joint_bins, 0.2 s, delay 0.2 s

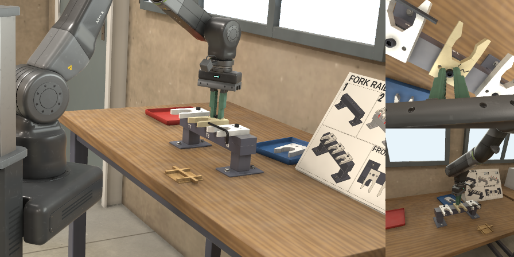R joints 29 42 79 0 60 159, 493 -319 127, 0 0 -100, 15 99 0, 12. Torso joints 492. Base. Camera -1190 -716 529, 93 26 -25, 28 -96 6

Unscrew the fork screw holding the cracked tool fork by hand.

128 128 128 128 128 49 0 128 128 128 128
